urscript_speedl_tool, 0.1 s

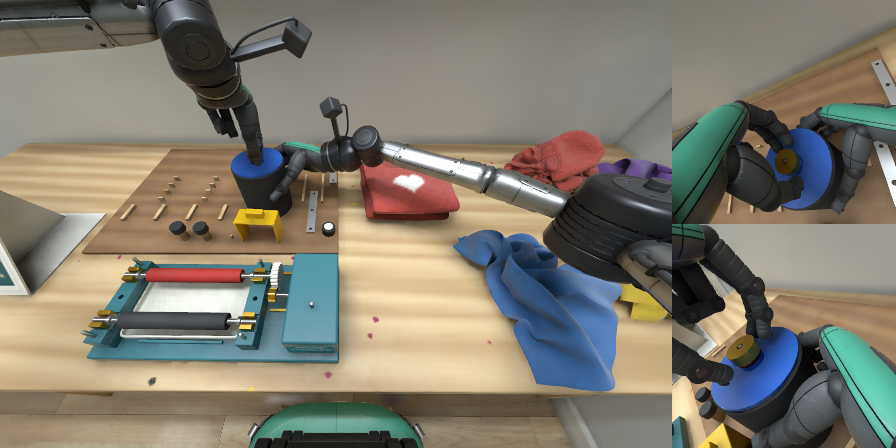R -147 298 375, -77 45 -45, -50 0 87, 95, tips 15 -10 123, 21 100 126, 4 99 126, -12 97 122, -28 94 107. L -148 225 369, 1 100 0, 31 -1 -95, 35, tips 15 -22 124, 24 -72 125, 6 -72 125, -10 -40 61, -22 -40 57. Base. Head 0 34. Camera 374, 0 76 65, 100 0 0

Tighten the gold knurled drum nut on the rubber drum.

speedl(in_tool([0.000, 0.000, 0.000, 0.00, 0.00, 0.00]), a=5) # right
rq_move(42) # right
set_thumb([0.000, 0.000, 0.000]) # right
set_index([0.000, 0.000, 0.000]) # right
set_middle([0.000, 0.000, 0.000]) # right
set_ring([0.000, 0.000, 0.000]) # right
set_little([0.000, 0.000, 0.000]) # right
speedl(in_tool([0.002, -0.003, -0.009, 0.03, 0.03, -1.83]), a=5) # left
rq_move(169) # left
set_thumb([0.002, -0.019, 0.000]) # left
set_index([0.000, 0.021, 0.000]) # left
set_middle([0.000, 0.031, 0.000]) # left
set_ring([0.000, 0.002, 0.037]) # left
set_little([0.011, 0.014, 0.015]) # left
set_base([0.000, 0.000, 0.00])
set_head([0.00, 0.00])
